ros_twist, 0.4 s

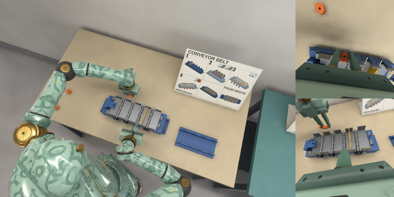R 402 -17 139, 69 33 -64, 44 -90 0, 0. L 541 149 92, 0 0 -100, 32 -95 1, 29. Base. Camera 232 -245 1219, 29 24 -93, 64 -77 0

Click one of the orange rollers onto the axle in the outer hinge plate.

right_twist: {linear: {x: -0.105, y: 0.151, z: -0.093}, angular: {x: 0.02, y: 0.03, z: 0.67}}
right_gripper: {position: 0.000}
left_twist: {linear: {x: 0.000, y: -0.006, z: -0.003}, angular: {x: 0.01, y: 0.02, z: 0.01}}
left_gripper: {position: 0.019}
cmd_vel: {linear: {x: 0.000, y: 0.000}, angular: {z: 0.000}}
